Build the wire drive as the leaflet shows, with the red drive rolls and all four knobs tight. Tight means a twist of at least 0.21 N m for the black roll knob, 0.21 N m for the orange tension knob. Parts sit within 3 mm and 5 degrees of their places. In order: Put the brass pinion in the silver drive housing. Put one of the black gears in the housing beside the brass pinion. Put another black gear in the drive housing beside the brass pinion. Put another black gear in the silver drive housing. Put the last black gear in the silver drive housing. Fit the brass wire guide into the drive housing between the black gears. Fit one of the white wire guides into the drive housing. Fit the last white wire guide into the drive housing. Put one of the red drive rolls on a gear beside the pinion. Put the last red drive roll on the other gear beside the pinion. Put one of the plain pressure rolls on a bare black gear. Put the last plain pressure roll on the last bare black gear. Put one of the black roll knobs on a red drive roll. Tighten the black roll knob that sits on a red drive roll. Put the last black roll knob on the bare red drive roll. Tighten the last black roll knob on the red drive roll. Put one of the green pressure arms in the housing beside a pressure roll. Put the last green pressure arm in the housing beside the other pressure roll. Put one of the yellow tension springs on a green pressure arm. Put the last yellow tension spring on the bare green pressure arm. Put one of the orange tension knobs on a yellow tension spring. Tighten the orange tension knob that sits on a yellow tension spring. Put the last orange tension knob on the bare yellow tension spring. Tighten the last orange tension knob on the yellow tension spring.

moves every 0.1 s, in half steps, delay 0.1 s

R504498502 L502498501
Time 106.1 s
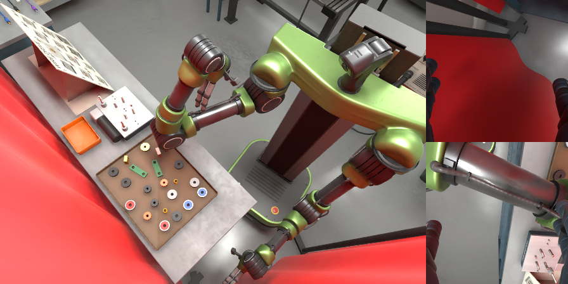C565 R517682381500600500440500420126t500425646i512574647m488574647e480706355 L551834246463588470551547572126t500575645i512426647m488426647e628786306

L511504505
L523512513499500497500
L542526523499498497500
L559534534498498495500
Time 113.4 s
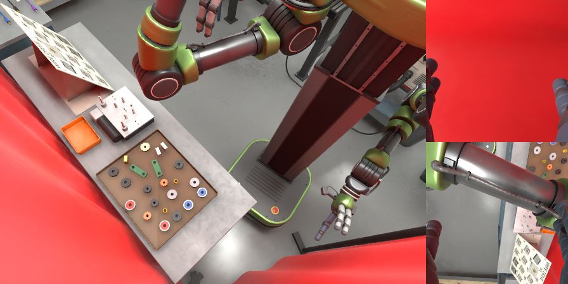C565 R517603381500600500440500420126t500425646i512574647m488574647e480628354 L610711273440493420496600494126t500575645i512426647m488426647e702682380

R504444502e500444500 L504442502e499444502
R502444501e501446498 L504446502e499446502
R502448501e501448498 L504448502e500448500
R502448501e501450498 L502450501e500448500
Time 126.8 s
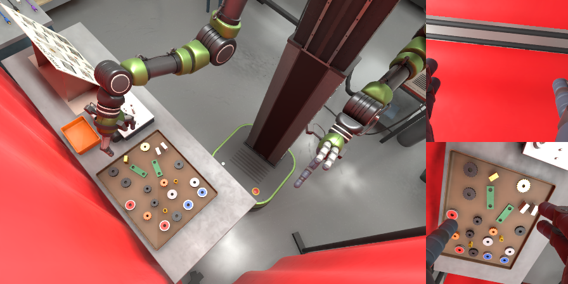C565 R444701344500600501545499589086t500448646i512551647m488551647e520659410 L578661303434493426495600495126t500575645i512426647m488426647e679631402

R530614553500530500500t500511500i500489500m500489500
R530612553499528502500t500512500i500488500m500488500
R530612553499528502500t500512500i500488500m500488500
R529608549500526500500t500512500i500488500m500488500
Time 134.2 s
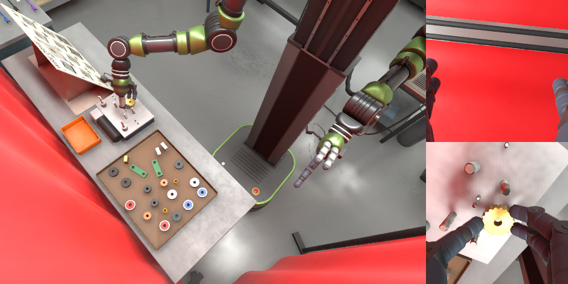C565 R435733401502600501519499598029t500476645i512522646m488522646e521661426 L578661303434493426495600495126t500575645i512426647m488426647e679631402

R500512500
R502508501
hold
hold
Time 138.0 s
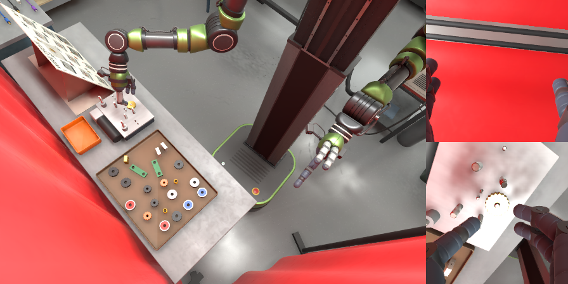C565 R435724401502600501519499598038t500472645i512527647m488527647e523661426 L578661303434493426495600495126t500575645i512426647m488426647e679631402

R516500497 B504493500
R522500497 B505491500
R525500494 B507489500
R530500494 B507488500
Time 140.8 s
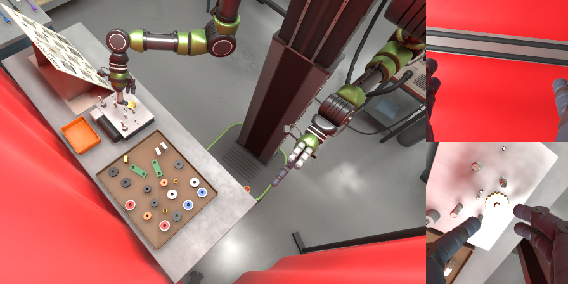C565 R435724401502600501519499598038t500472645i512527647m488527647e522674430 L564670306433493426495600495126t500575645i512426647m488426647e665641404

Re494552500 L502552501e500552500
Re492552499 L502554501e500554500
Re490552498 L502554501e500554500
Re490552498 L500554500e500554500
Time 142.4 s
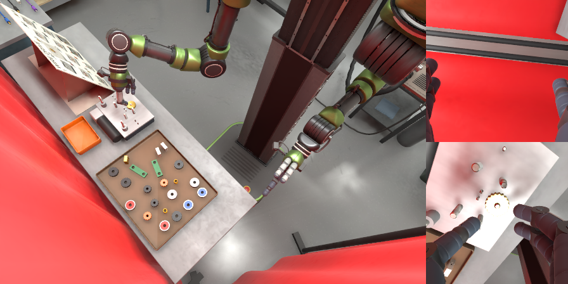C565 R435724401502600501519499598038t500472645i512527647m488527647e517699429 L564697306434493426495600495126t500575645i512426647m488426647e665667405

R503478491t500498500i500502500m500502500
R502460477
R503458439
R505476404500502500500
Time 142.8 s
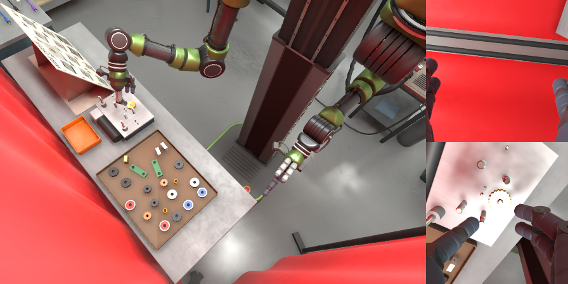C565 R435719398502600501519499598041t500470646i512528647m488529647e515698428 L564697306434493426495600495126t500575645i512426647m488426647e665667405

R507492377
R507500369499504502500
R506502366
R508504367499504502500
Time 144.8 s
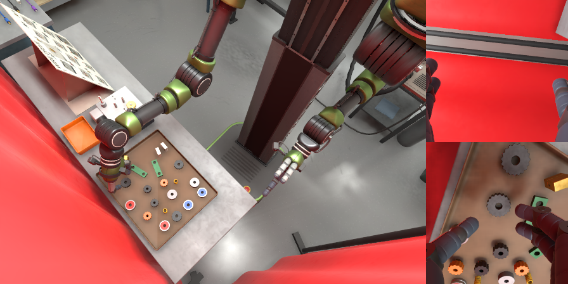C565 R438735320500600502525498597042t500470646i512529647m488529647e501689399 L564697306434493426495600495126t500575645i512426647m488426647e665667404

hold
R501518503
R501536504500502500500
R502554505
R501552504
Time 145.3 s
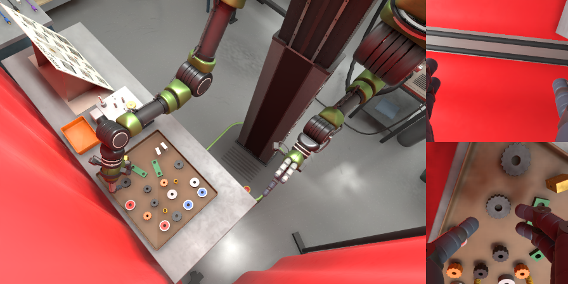C565 R438739321501600502525498597042t500470646i512529647m488529647e501690400 L564697306434493426495600495126t500575645i512426647m488426647e665667404

R501546503
R501534503
R502518501
hold
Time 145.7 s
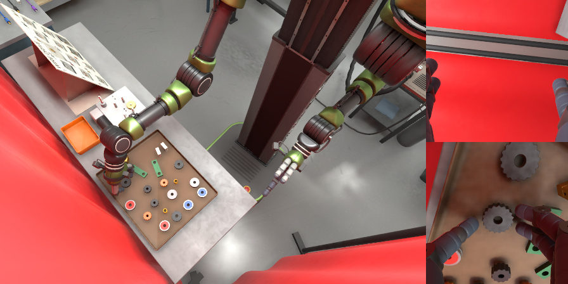C565 R438747321501600502526498597042t500470646i512529647m488529647e501690400 L564697306434493426495600495126t500575645i512426647m488426647e665667404

R502502501
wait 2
Rt500504500i500496500m500495500
Ri500495500
R501500503500500500500t500505500i500495500m500495500
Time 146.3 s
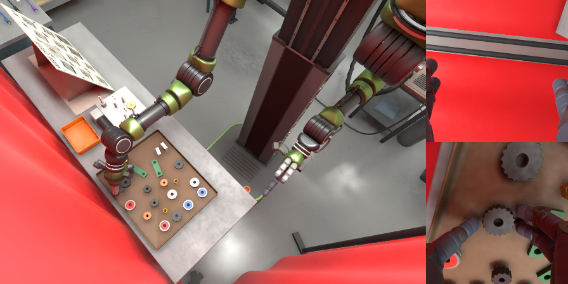C565 R438747321500600501526499597039t500472645i512527647m488527647e501690400 L564697306434493426495600495126t500575645i512426647m488426647e665667404

Rt500505500i500495500m500495500
Rt500504500i500495500m500494500
Rt500504500i500495500
Rt500502499i500499499m500498499
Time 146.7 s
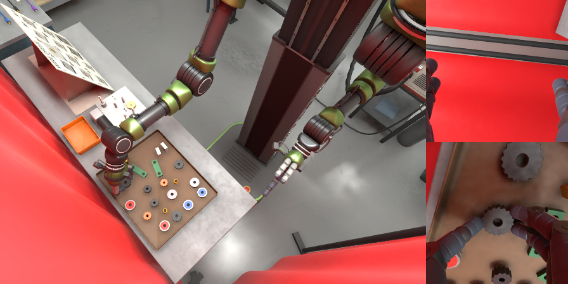C565 R438747321500600501526499597030t500475646i512522647m488522647e501690400 L564697306434493426495600495126t500575645i512426647m488426647e665667404

Rt500505498i500497498m500497498
Rt500509497i500495498m500494498
hold
R501498503i500494499
R501486503
R502468501
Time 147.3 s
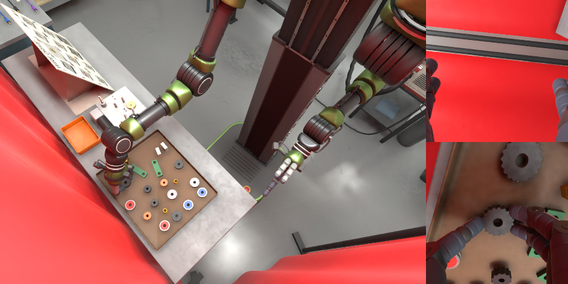C565 R438747321500600501526499597029t500477645i512522646m488522647e501690400 L564697306434493426495600495126t500575645i512426647m488426647e665667404

R502436501m500493498
R502408501
R501384503
R500376511
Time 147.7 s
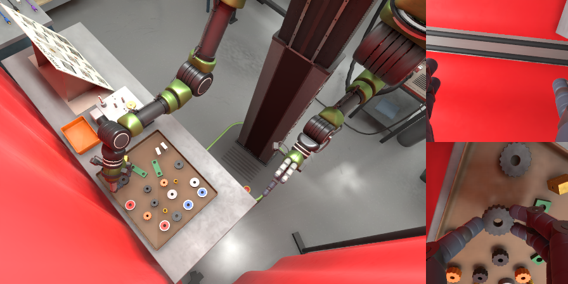C565 R438734321500600501526499597028t500477645i512522647m488522647e501690400 L564697306434493426495600495126t500575645i512426647m488426647e665667404

R495384537
R491402567
R486438601
R485470622500502500500
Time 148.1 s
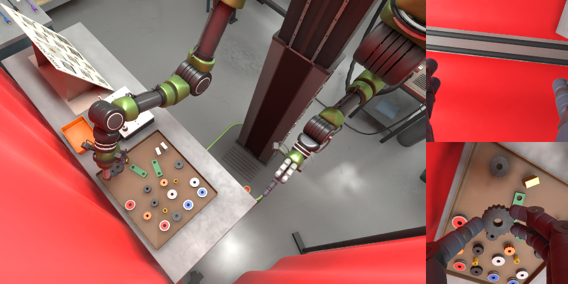C565 R437716330500600501526499597028t500477645i512522647m488522647e500690403 L564697306434493426495600495126t500575645i512426647m488426647e665667404

R484494632
R483500634
R483502634503502499500
R483502634
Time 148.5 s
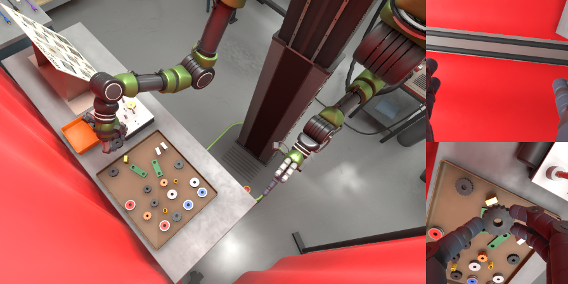C565 R433716353500600500527500596028t500477645i512522647m488522647e504694414 L564697306433493426495600495126t500575645i512426647m488426647e665667404

R483502634
R484502632
R484502632500502500500
R484504632
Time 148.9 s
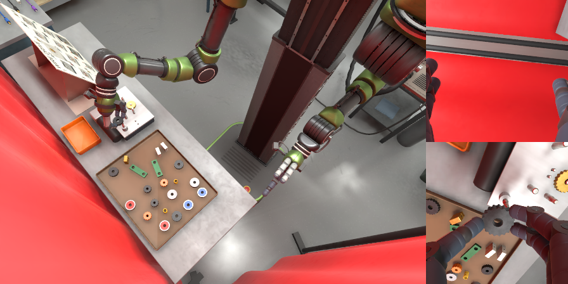C565 R430716376500600501528499596028t500477645i512522647m488522647e508697422 L564697306433493426495600495126t500575645i512426647m488426647e665667404

R484504632
R483506628
R484518613
R487532593
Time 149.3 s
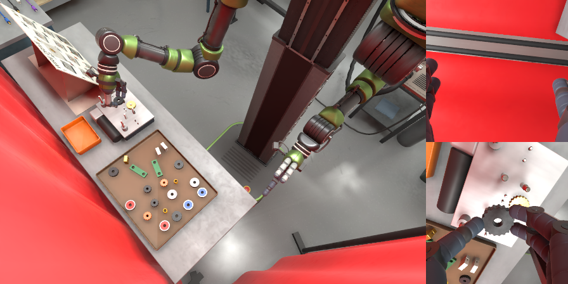C565 R427718398500600500528500596028t500477645i512522647m488522647e510697427 L564697306433493426495600495126t500575645i512426647m488426647e665667404

R493544561
R497546533
R500534513502502501500
hold
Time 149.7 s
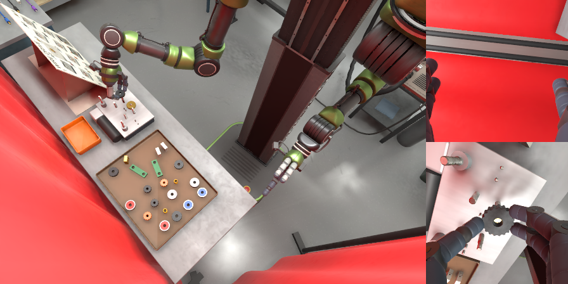C565 R426725406500600501528499596028t500477645i512522647m488522647e512698429 L564697306434493426495600495126t500575645i512426647m488426647e665667404

hold
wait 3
R503498499
R503498497
hold
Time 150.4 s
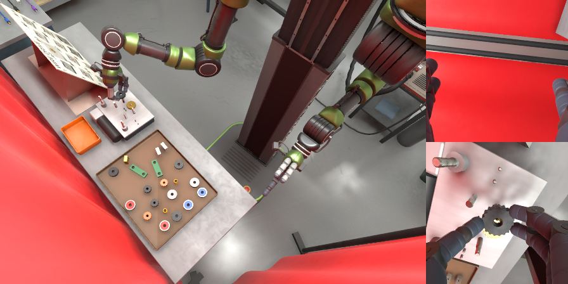C565 R426726406500600501529499596028t500477645i512522647m488522647e512698429 L564697306434493426495600495126t500575645i512426647m488426647e665667404

hold
hold
R501504498501500496500
R501510498504500495500
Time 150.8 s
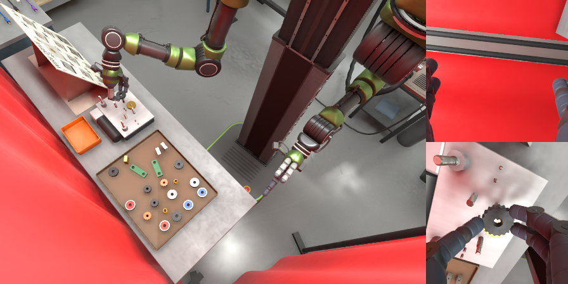C565 R426726406500600501529499596028t500477645i512522647m488522647e512698429 L564697306434493426495600495126t500575645i512426647m488426647e665667404

R501514498
R500514500
R502510501
R502506501
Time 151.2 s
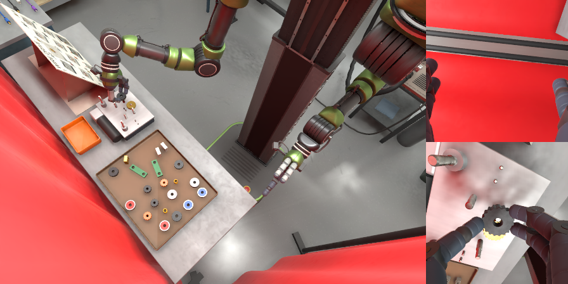C565 R426729406502600503529497596028t500477645i512522647m488522647e512698429 L564697306434493426495600495126t500575645i512426647m488426647e665667404

hold
hold
hold
R502516501
R502532501
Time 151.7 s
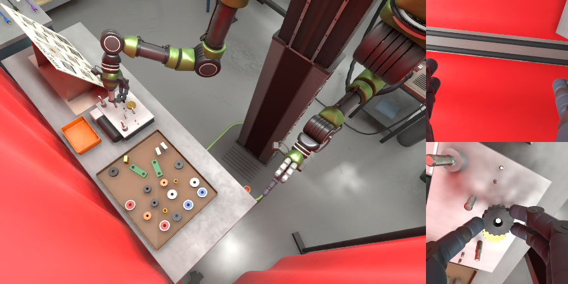C565 R426729406502600503529497596028t500477645i512522647m488522647e512698429 L564697306434493426495600495126t500575645i512426647m488426647e665667404

R502544501
R500540500
R500526500500500500500
hold
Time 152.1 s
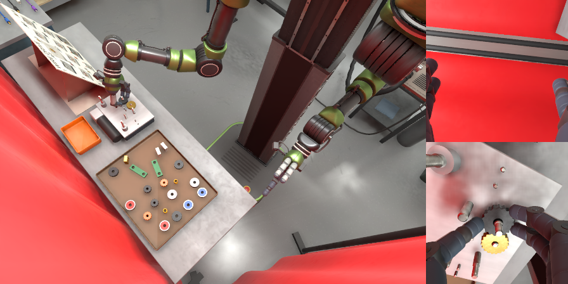C565 R426737406503600503529496596028t500477645i512522647m488522647e514698429 L564697306434493426495600495126t500575645i512426647m488426647e665667404

hold
hold
Rt500505499i500495498m500495498
Rt500502500i500498500m500498500
Rt500499500i500501500m500501500
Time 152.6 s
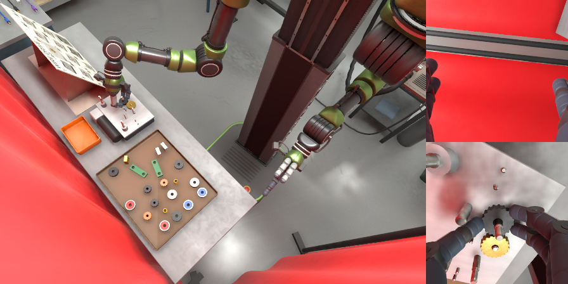C565 R426737406503600503529496596029t500476645i512522646m488522647e514698429 L564697306434493426495600495126t500575645i512426647m488426647e665667404

Rt500498500i500502500m500502500
Rt500497500i500504500m500503500
Ri500503500
Rt500498500m500502500
hold
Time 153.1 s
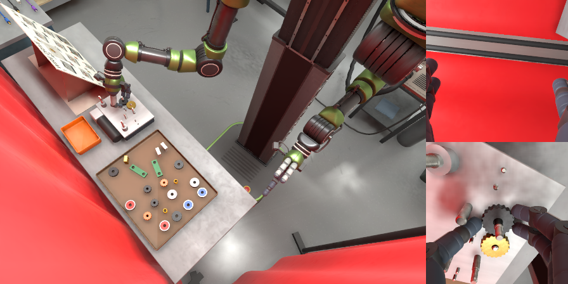C565 R426737406503600503529496596036t500473645i512526647m488526647e514698429 L564697306434493426495600495126t500575645i512426647m488426647e665667404

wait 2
R503480499t500498500i500501500m500502500
R506458496500498500500
R518438481500492500500t500499500i500503500m500502500
R536434464500482500500i500502500
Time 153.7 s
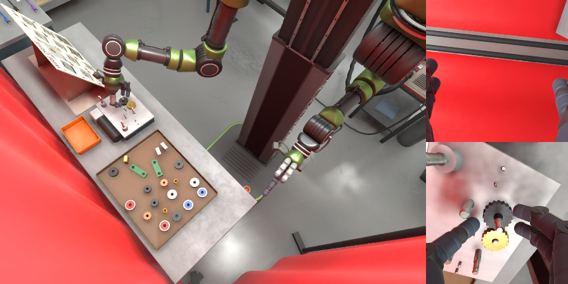C565 R427731405502600503528497596039t500471645i512527647m488528647e513698429 L564697306434493426495600495126t500575645i512426647m488426647e665667404

R559454438500470500500
R578480420500462500500t500499501
R589500407498456499500
R592508404498454499500t500499500
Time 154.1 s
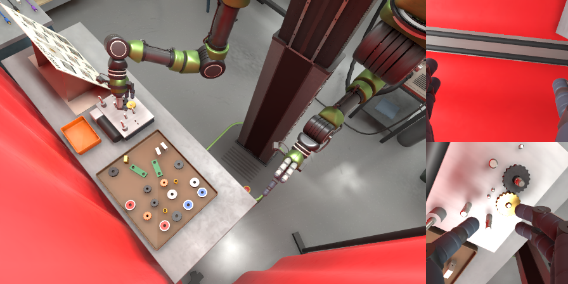C565 R438726393501600504508496600041t500470646i512528647m488528647e518699428 L564697306434493426495600495126t500575645i512426647m488426647e665667404

R592510404498454499500
R591512403498454499500
R591512403498454499500
R591512403498454499500
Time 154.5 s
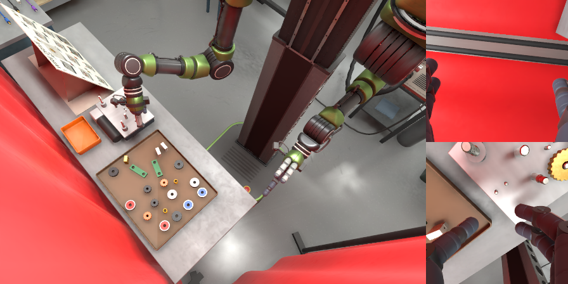C565 R454728376500600503480497598041t500470645i512528647m488528647e523699428 L564697306434493426495600495126t500575645i512426647m488426647e665667404

R592510404496454499500
R592512404496456499500
R592512404496456499500
R591512403498454499500
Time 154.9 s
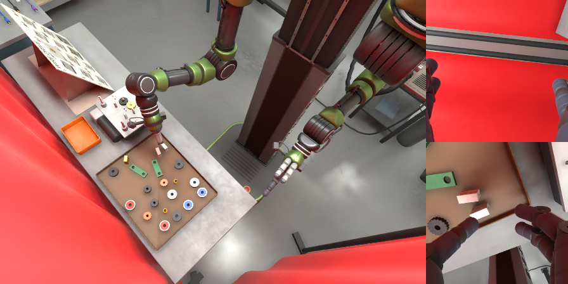C565 R470730359499600503455497589041t500470645i512528647m488528647e525699427 L564697306434493426495600495126t500575645i512426647m488426647e665667404

R588510404496454499500
R585512407496456499500
R569520427496466499500
R548526449498476499500
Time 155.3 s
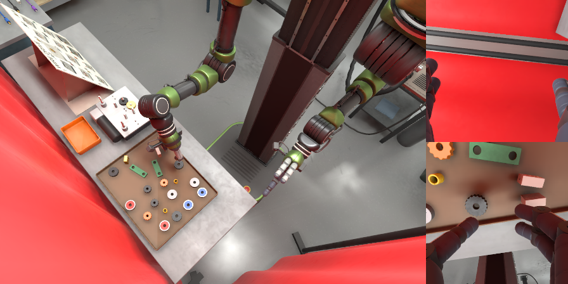C565 R484732343499600501433498575041t500470645i512528647m488528647e523699422 L564697306434493426495600495126t500575645i512426647m488426647e665667404

R524522475
hold
hold
hold
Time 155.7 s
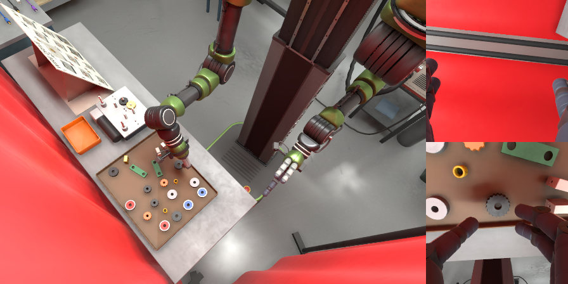C565 R487735340499600501430498571041t500470645i512528647m488528647e523699421 L564697306434493426495600495126t500575645i512426647m488426647e665667404

hold
hold
hold
R499500502
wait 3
R502520501
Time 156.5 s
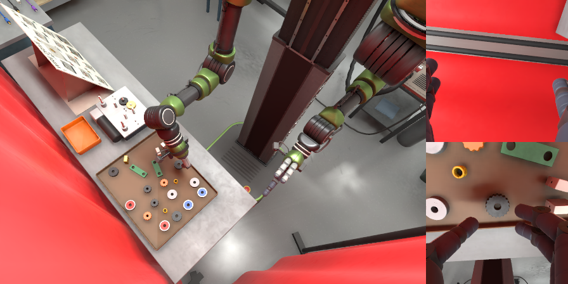C565 R487735340499600501430499571041t500470645i512528647m488528647e523699421 L564697306434493426495600495126t500575645i512426647m488426647e665667404

R501538503
R501554503
R499554502
R500548500
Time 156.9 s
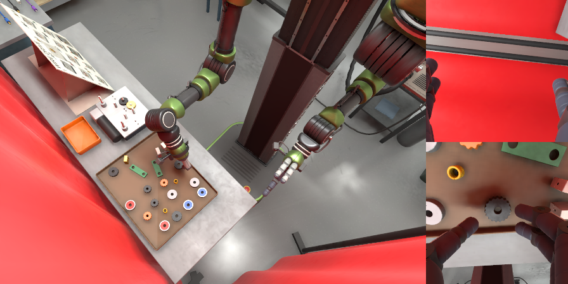C565 R487742340499600501430499571041t500470645i512528647m488528647e524699422 L564697306434493426495600495126t500575645i512426647m488426647e665667404

R502536501
R502520501
R501508503
hold
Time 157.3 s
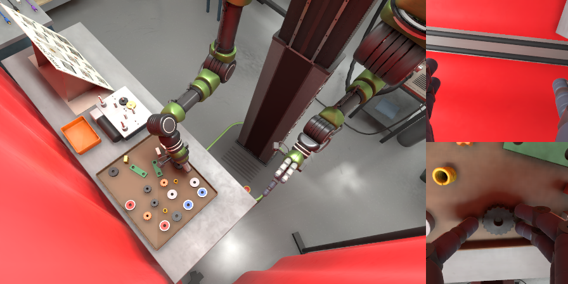C565 R487747340499600501430499571041t500470645i512528647m488528647e524699423 L564697306434493426495600495126t500575645i512426647m488426647e665667404

hold
Rt500504501i500495500m500495500
hold
Ri500495500m500495500
Rt500506500i500495500m500495500
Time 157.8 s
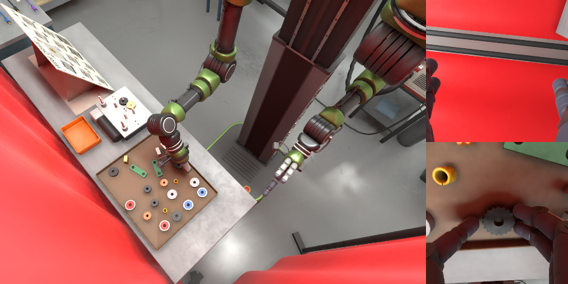C565 R487747340499600500430499571037t500471646i512525647m488525647e524699423 L564697306434493426495600495126t500575645i512426647m488426647e665667404

Rt500506500i500494500m500494500
Rt500506500
Rt500503499i500499499m500499499
R499504502t500506498i500497499m500497499
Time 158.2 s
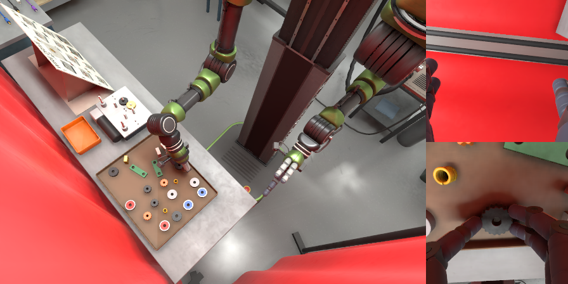C565 R487747340499600500430499571029t500475646i512521647m488521647e524699423 L564697306434493426495600495126t500575645i512426647m488426647e665667404

Rt500509497i500494498m500494498
Rt500510497i500493498m500493498
R499494502i500493498
R499480502m500493498
R496456505497494501500i500493498
R492432510492480505500
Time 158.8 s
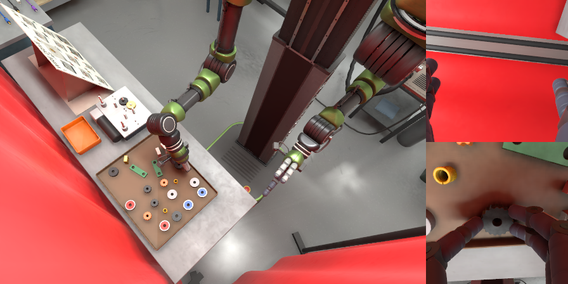C565 R487745340499600500429499571028t500476645i512521647m488521647e524699423 L564697306434493426495600495126t500575645i512426647m488426647e665667404

R485428522479460516500
R479444535463440531500
R472468543454424545500
R468484548455416558500
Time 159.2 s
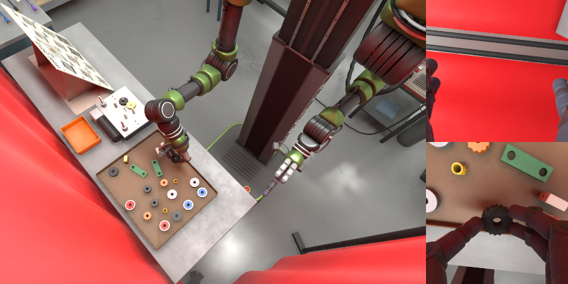C565 R483735345486597480412497546028t500476645i512521647m488521647e528700429 L564697306433493426495600495126t500575645i512426647m488426647e665667404

R466488547468412565500
R463490548485410571500
R459490547503410573500
R459490549515412576500
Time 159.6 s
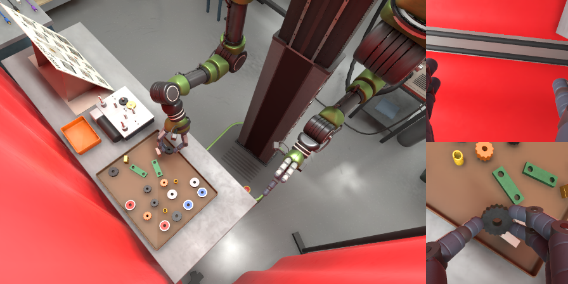C565 R476733353467583455407463499028t500476645i512521647m488521647e537699438 L564697306434493426495600495126t500575645i512426647m488426647e665667404

R457490548528414576500
R456490550539416574500
R454488549549418569500
R454486549557420565500
